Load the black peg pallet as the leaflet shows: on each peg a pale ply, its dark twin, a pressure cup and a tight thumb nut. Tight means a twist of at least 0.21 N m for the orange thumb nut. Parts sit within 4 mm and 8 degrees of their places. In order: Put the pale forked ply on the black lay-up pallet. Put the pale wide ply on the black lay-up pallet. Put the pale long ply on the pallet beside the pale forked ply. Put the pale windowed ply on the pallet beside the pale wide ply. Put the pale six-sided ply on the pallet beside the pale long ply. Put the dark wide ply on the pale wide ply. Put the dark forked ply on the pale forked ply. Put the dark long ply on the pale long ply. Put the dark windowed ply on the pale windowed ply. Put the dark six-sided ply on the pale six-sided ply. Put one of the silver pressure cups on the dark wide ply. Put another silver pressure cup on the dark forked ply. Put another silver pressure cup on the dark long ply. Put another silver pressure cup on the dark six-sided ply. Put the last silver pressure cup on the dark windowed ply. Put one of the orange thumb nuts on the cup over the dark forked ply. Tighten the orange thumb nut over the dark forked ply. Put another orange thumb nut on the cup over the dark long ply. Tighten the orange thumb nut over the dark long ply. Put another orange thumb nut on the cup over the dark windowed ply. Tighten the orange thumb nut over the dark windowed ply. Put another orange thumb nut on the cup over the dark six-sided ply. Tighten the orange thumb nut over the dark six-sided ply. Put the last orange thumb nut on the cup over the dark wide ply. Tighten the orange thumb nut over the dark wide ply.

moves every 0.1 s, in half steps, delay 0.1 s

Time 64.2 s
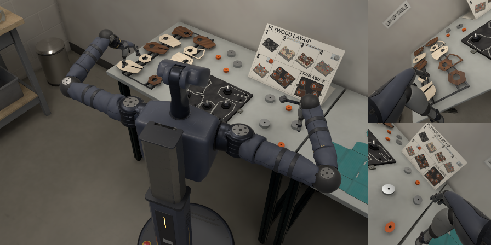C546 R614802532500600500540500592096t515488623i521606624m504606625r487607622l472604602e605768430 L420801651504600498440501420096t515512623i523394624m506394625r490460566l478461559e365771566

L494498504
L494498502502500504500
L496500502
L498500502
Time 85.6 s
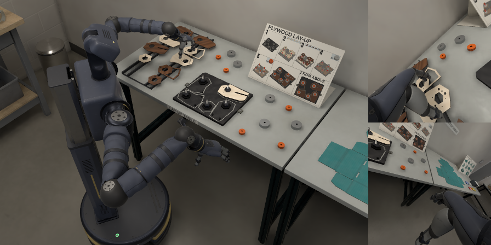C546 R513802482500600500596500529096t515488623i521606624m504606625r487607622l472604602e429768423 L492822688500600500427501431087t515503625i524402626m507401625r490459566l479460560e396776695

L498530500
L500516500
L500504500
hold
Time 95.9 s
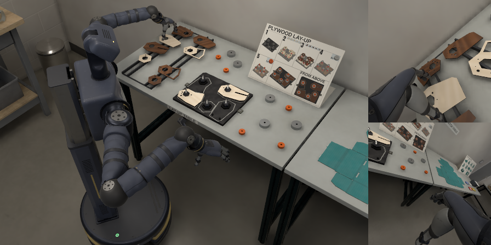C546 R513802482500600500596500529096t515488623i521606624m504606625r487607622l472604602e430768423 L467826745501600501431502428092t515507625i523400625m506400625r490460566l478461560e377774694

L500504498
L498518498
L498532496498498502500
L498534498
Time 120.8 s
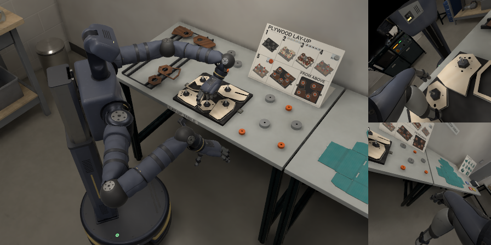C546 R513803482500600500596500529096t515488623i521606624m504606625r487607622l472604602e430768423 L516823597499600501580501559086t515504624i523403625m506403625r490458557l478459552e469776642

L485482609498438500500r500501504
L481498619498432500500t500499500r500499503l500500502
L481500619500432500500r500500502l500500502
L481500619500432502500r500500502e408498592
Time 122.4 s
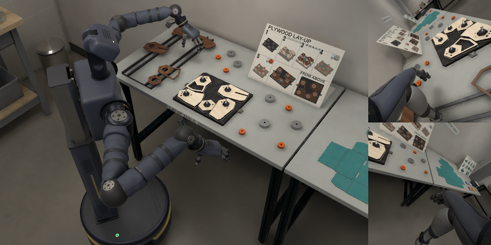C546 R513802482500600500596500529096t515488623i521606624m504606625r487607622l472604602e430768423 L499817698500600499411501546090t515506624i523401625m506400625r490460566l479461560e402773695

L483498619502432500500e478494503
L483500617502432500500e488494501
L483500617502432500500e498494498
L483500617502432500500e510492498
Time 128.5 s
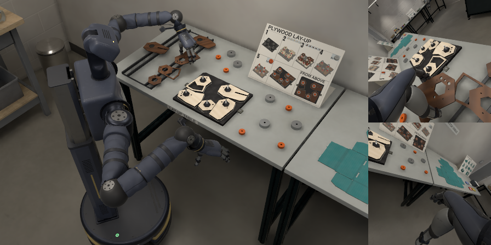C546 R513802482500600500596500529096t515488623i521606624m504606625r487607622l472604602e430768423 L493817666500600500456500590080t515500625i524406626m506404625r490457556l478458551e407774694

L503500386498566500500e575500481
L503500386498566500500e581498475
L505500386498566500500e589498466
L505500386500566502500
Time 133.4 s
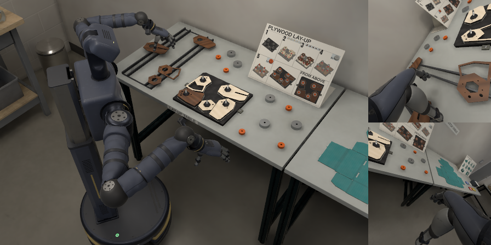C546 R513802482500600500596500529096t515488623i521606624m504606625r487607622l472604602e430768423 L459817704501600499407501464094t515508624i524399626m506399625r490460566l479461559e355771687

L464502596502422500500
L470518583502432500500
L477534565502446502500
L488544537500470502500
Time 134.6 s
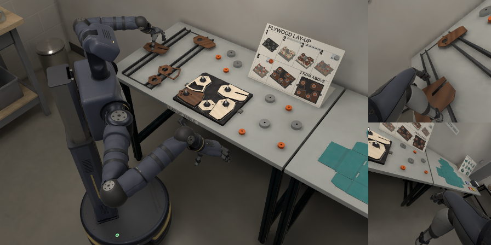C546 R513802482500600500596500529096t515488623i521606624m504606625r487607622l472604602e430768423 L451829724501600501440501420093t515507624i524399626m506399625r490460566l479461559e356771688

L502528500t500501500
L500522500
L500514500
L500506500
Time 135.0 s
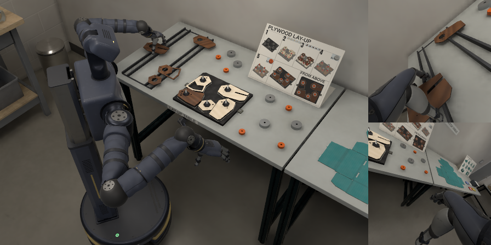C546 R513802482500600500596500529096t515488623i521606624m504606625r487607622l472604602e430768423 L451835723500600501439501420094t515508624i524399626m506399625r490460566l479461559e358771688

hold
hold
Lt500496500i500504500m500505500
hold
Lt500496500i500503500m500505500
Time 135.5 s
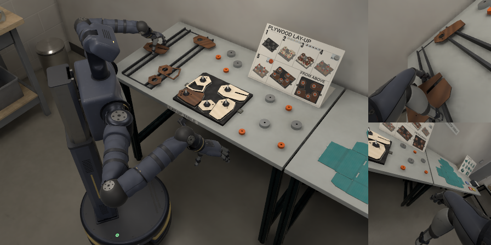C546 R513802482500600500596500529096t515488623i521606624m504606625r487607622l472604602e430768423 L451835723500600501439501420089t515505625i523402626m506401625r490460566l479461559e358771688

Lt500496500i500503500m500505500
L498500500t500496500i500503500m500505500
Lt500496500i500503500m501500500
Lt500501500i500503500
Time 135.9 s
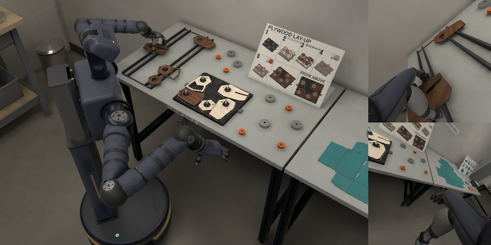C546 R513802482500600500596500529096t515488623i521606624m504606625r487607622l472604602e430768423 L451835723501600501439501420081t516502624i523406626m506405625r490460566l479461559e357771688

Li500503500
Lt500489501m500506500r500500499
Lt501475501i500507501m499511500r500500497l500500498
Lt501467499i499512501m499515499
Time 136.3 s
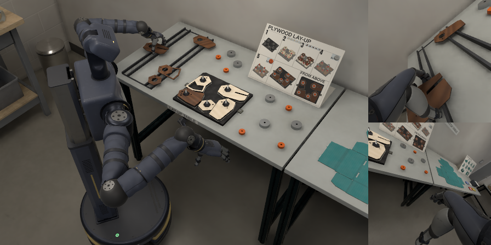C546 R513802482500600500596500529096t515488623i521606624m504606625r487607622l472604602e430768423 L451835723500600501439501420078t515500625i524407626m507406625r490460565l479461559e357771688

Li499514501r500500497l501500497
L500486500t501471498m500516498r500500497
L500460500r500500497l501499498
L510436492r500500497l500500498
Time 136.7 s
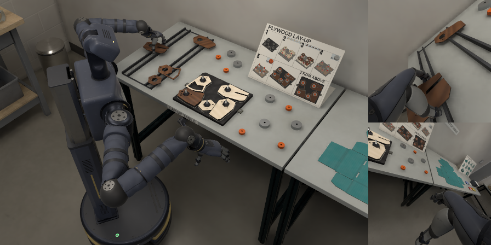C546 R513802482500600500596500529096t515488623i521606624m504606625r487607622l472604602e430768423 L451831724500600501439501420077t516498625i523407626m507406625r490460561l479460555e357770688

L525420473
L548430450r500499497l500500498
L567460429
L579484419
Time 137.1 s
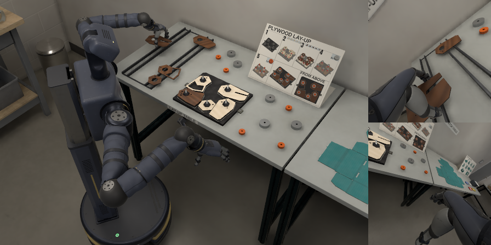C546 R513802482500600500596500529096t515488623i521606624m504606625r487607622l472604602e430768423 L461817713501600501439501420077t516499625i523407626m507406625r491459558l479460553e364771691

L580496414r499499498l500499498
L580500412
Re500500502 L580500410500502500500e601502514
R500500500 L580500412r500498499l500499499
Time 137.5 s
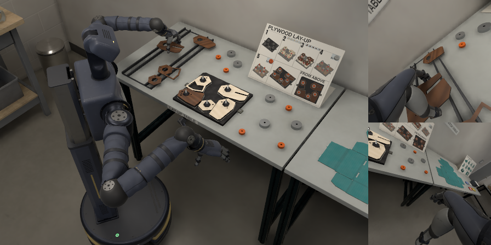C546 R513802482500600500596500529096t515488623i521606624m504606625r487607622l472604602e430768423 L476817697501600501439501421077t516498625i523407626m507406625r490458556l478459551e379773695

L582498412
L582500410
L582500410e617498481
L582500412
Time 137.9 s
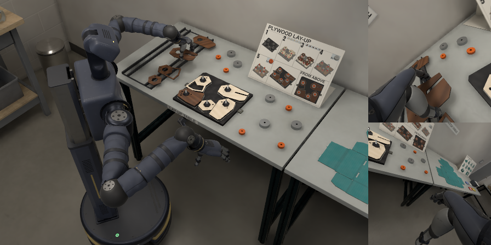C546 R513802482500600500596500529096t515488623i521606624m504606625r487607622l472604602e430768423 L497817675500600501439501421077t516498625i523407626m507406625r490457556l478458550e410773693

L580498412
L580500410500502500500
L580500412
L580500412e596496440
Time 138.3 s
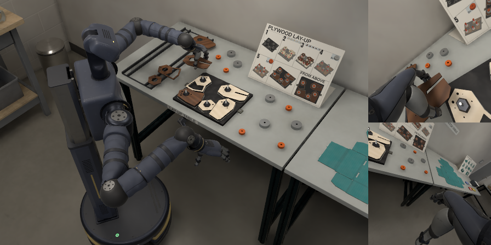C546 R513802482500600500596500529096t515488623i521606624m504606625r487607622l472604602e430768423 L516817655500600501438501421077t516498625i523407626m507406625r490457556l478458550e435774683

L580500412e593492430
L580498410e585496424
L580500410e582498414
L580500412500502498500t500471498m500515499
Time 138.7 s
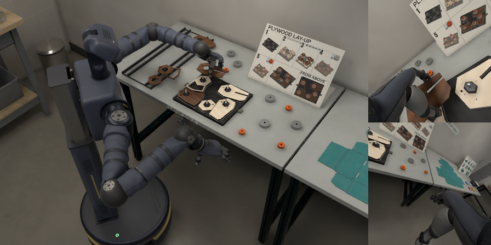C546 R513802482500600500596500529096t515488623i521606624m504606625r487607622l472604602e430768423 L531817638500600501438500421077t516499625i523407626m507406625r490457556l478458550e450773671

L582500412
L577500419
L569502425
L554512444
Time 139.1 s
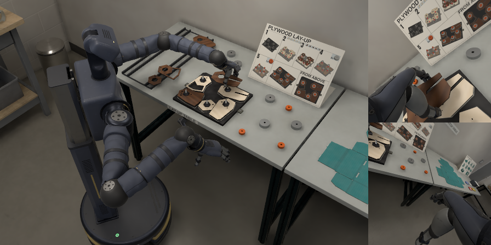C546 R513802482500600500596500529096t515488623i521606624m504606625r487607622l472604602e430768423 L551817617500600501438500422077t515498625i523407626m507406625r490457556l478458550e468773644

L531526469
L512526491
Le500502500
hold
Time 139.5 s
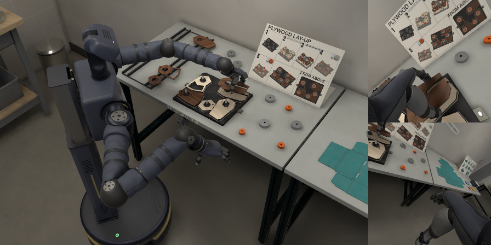C546 R513802482500600500596500529096t515488623i521606624m504606625r487607622l472604602e430768423 L555822613500600501438501422077t515498625i523407626m507406625r490457556l478458550e471775637

hold
L500500498
L502510498
L502528498502498500500
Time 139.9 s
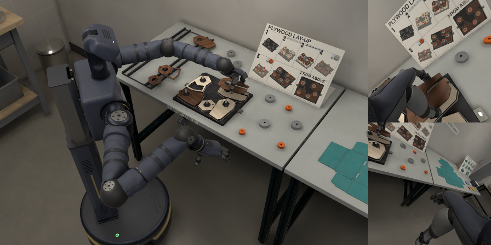C546 R513802482500600500596500529096t515488623i521606624m504606625r487607622l472604602e430768423 L555822613501600501437501422077t515498625i523407626m507406625r490457556l478458550e471775637

L502538498500496502500
L502536498498498502500
L502528500496500504500
L500522502494500504500
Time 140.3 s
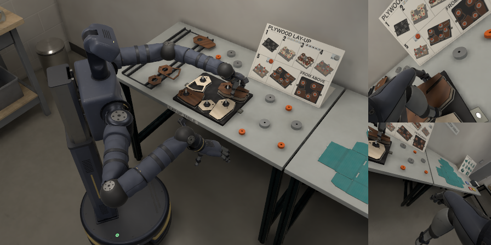C546 R513802482500600500596500529096t515488623i521606624m504606625r487607622l472604602e430768423 L556830613499600500439499421077t515498625i523407626m507406625r490457556l478458550e471779635

L498514504494500504500
L498506502496500502500
hold
hold
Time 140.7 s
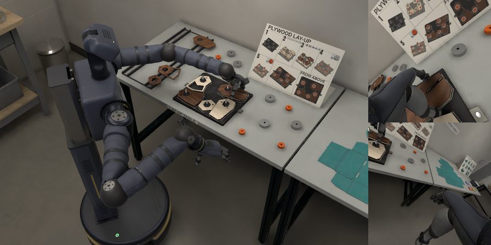C546 R513802482500600500596500529096t515488623i521606624m504606625r487607622l472604602e430768423 L556832613497600497439495421077t515498625i523407626m507406625r490457556l478458550e471780635

hold
L500500502t501486501i500507501m499508500
Lt499500500i500501500m500501500
L500498502500498500500t500501500i500499500m500499500
L500492502t500502500i500497500m500497500
L500470502t500502500i500496500m500496500
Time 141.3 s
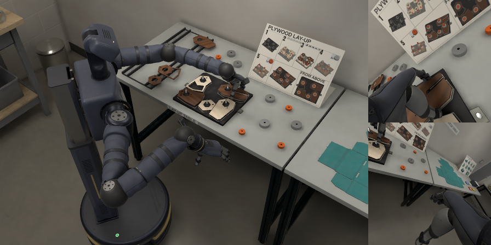C546 R513802482500600500596500529096t515488623i521606624m504606625r487607622l472604602e430768423 L556831613497600497439496421082t515501624i524405626m507404625r490457556l478458550e471780635

L496446510t500505500i500496500m500494500r500501502l500501501e501464512
L488434539500502500500t500505500i500496500m500496500r500504504l501502505e492458540
L479436571r500501505l500501504
L472460597500502500500m499500500r500501503l501502504
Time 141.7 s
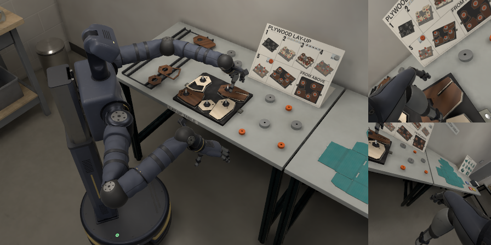C546 R513802482500600500596500529096t515488623i521606624m504606625r487607622l472604602e430768423 L553818621497600497439496421093t515507624i524400626m507399625r490460560l478460554e468773643

L469488611502504500500i500499500r500499504l501501504
L467500618r500499504l501501504
L467500618500502498500r500499503e446502584
L467500618500502498500r500500502e443500576
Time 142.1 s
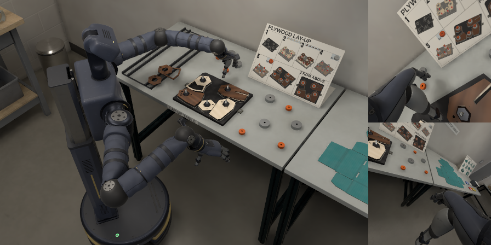C546 R513802482500600500596500529096t515488623i521606624m504606625r487607622l472604602e430768423 L547817643498600498437497422094t515507625i524398626m506399625r490459564l479461558e461773658

L465500618502504500500e441502569
L465500618502504500500r500501501e443502561
L467500618e440498555
L467500620500502498500r500501501
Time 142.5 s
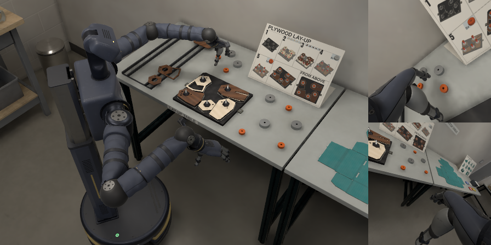C546 R513802482500600500596500529096t515488623i521606624m504606625r487607622l472604602e430768423 L538817673498600499435498424094t515507625i524399626m506399625r490459565l479461559e444773676

L465500620
L465500618502502498500
L467500618502504498500
L467500618e459496524
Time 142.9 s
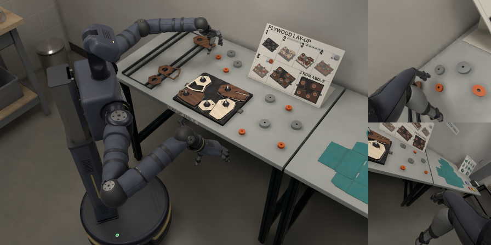C546 R513802482500600500596500529096t515488623i521606624m504606625r487607622l472604602e430768423 L530817699500600500433499425094t515507625i524399626m506399625r490460566l479461559e433774684

L465498618502502498500
L465498618502502498500
L467504616502502500500
L472518601502502498500
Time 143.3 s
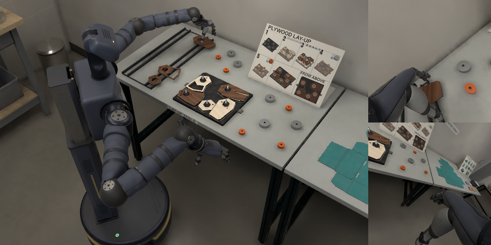C546 R513802482500600500596500529096t515488623i521606624m504606625r487607622l472604602e430767423 L523817722500600500432500426094t515507625i524399626m506399625r490460566l479461559e428774687

L477534581502502498500
L486542549
L495540516
R500500498 L502522500
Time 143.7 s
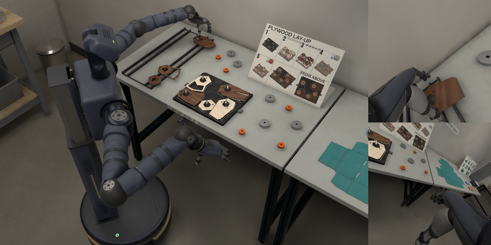C546 R513802482500600500596500529096t515488623i521606624m504606625r487607622l472604602e430767423 L519825737501600501431501427094t515507625i524399626m506399625r490460566l479461559e428778687

hold
hold
L500500500
L500502502t500501500m500499500
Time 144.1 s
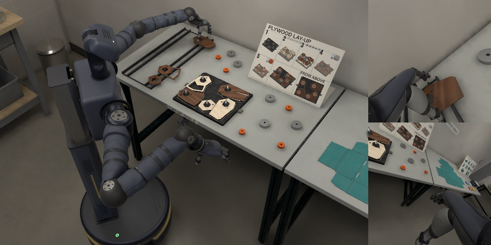C546 R513802482500600500596500529096t515488623i521606624m504606625r487607622l472604602e429767423 L519826737501600501432501427094t515507625i524399626m506399625r490460566l479461559e428778687

L500518502
L502532502
L502534500
L500528500
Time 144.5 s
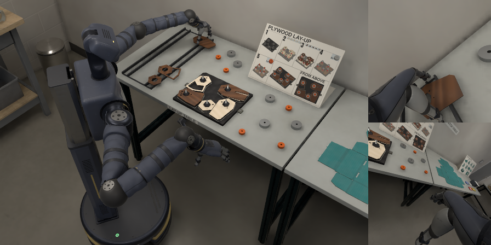C546 R513802482500600500596500529096t515488623i521606624m504606625r487607622l472604602e429767423 L520832737501600501432501427095t515508624i524399626m506398625r490460566l479461559e429781686

L500520500
L500516500e504498500
Le500498500
hold
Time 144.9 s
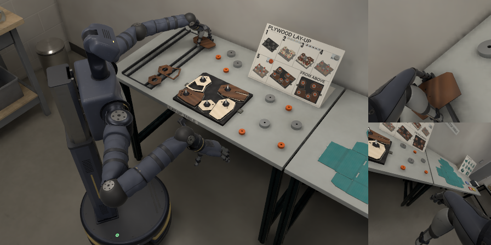C546 R513802482500600500596500529096t515488623i521606624m504606625r487607622l472604602e429768423 L520835737501600501432501427095t515508624i524399626m506398625r490460566l479461559e429782686

hold
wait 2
L498500500
hold
L498500502
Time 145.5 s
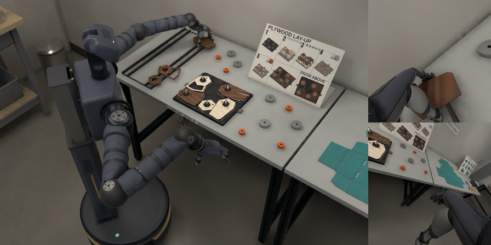C546 R513802482500600500596500529096t515488623i521606624m504606625r487607622l472604602e430768423 L519835737501600501432501427095t515508624i524399626m506398625r490460566l479461559e429782686

L500500500
L500500500
hold
Lt500495500i500502500m500505500
hold
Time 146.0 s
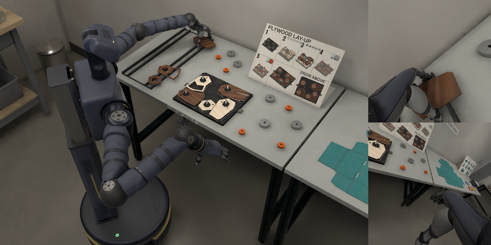C546 R513802482500600500596500529096t515488623i521606624m504606625r487607622l472604602e430768423 L519835737501600501432501427092t515507625i524400626m506399625r490460566l479461559e429782686

Lt500496500i500502499m500505500
Lt500496500i500503500m500505500
Lt500495500i500504500m500505500
Lt500501500i500504500m501500500
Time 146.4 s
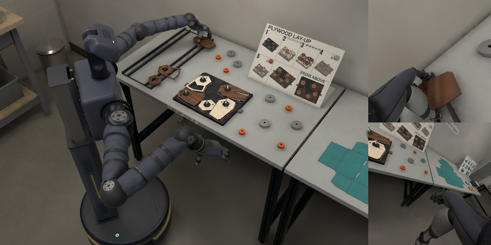C546 R513802482500600500596500529096t515488623i521606624m504606625r487607622l472604602e430768423 L519835737501600501432501427083t515502624i524404626m506404625r490460566l479461559e429782686

Lt500501500i500504500m500499500
Li500504500
Li500504500
Li500504500
Lt500488501m500505500r500500499
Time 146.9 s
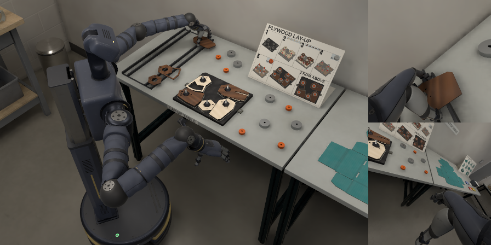C546 R513802482500600500596500529096t515488623i521606624m504606625r487607622l472604602e430768423 L519835737501600501432501427083t515504624i524409626m506403625r490460566l479461559e429782686

Lt500476501i499508501m500511500r500500497l500499498
Lt501467499i499513500m500515499l501500497
Lt501470499i499515500r500500497l501500497
L500484500i499516500m500516499r500500497l501500498
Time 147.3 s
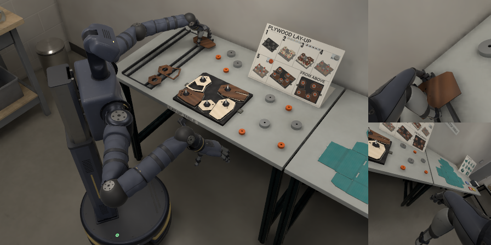C546 R513802482500600500596500529096t515488623i521606624m504606625r487607622l472604602e430768423 L519835737501600501432501427078t515499625i524408626m507405625r490460563l479461557e429782686

L500458498r500500497l500500498
L501434486500504500500t502470499r500500497l500500498
L503418466498508500500
L505430438498516500500m499515499r500499497l500499498e475470513
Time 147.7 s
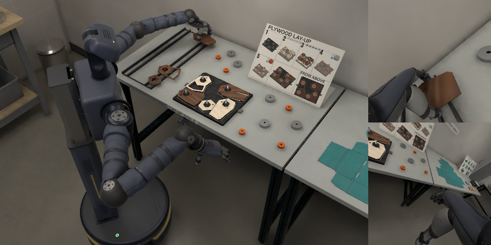C546 R513802482500600500596500529096t515488623i521606624m504606625r487607622l472604602e430768423 L520825735501600501430501429078t515500625i524409626m507405625r491460560l479461554e427777688

L508460408500526500500
L509484390500530500500
L511496381500530500500r499499499l500499499
R500500502 L511500381498532502500
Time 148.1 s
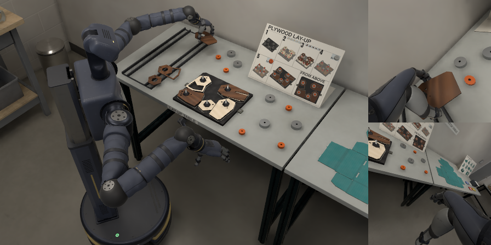C546 R513802482500600500596500529096t515488623i521606624m504606625r487607622l472604602e429768423 L522816714502600501418502443078t516500625i524409626m506405625r491459558l479460552e421775690

L511502381498532502500e500500500
L511502379498532500500t501470499r500499499l500499499e508498498
L511500379498532500500e512500495
L513500379498532500500e522504491
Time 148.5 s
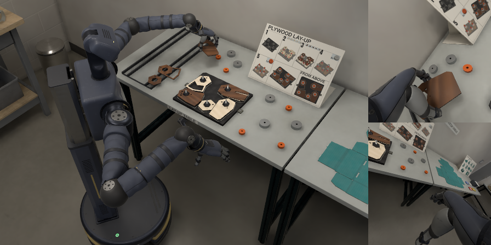C546 R513802482500600500596500529096t515488623i521606624m504606625r487607622l472604602e430767423 L524817688501600501406501465078t516500625i523409626m506405625r490458557l478458551e422775690

L513500381500532500500e526504489
L511500381500532500500e529500487
L511500381498532500500e537498482
L511500381498532500500
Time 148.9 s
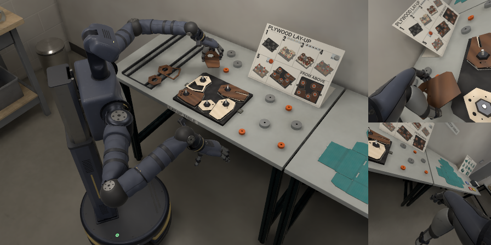C546 R513802482500600500596500529096t515488623i521606624m504606625r487607622l472604602e430768423 L527817661501600501401501488078t516500625i523409626m506405625r490458556l478458551e428776687

R500500498 L513500381500532500500
L513500379500532500500
L511500379498532500500
L511500381498532500500e554500460
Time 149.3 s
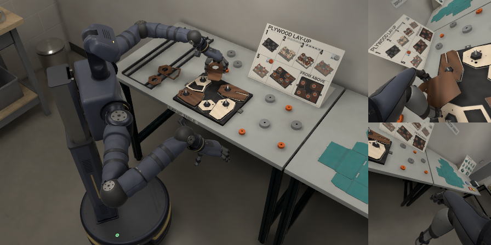C546 R513802482500600500596500529096t515488623i521606624m504606625r487607622l472604602e430768423 L530817635501600500401501513078t516500625i523409626m506405625r490458556l478458551e439777680

L511500383500532500500e552496458
L511498383500532500500e554498452
L511500381500530500500e554504446
R500498500 L511500385498530500500e552506442
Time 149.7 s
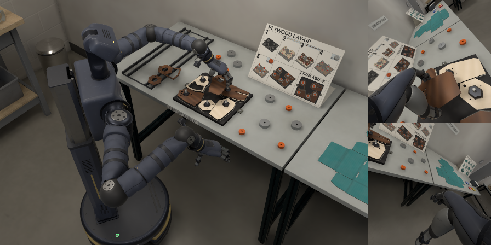C546 R513803482500600500596500529096t515488623i521606624m504606625r487607622l472604602e429767423 L533817612501600500406501534078t516500625i523409626m506405625r490458556l478458551e449777672

Re500504500 L508504398498528500500t500470499m500515499r500499499e546504444
L505512424500520498500
L502524460500510498500
R500498502 L501524488
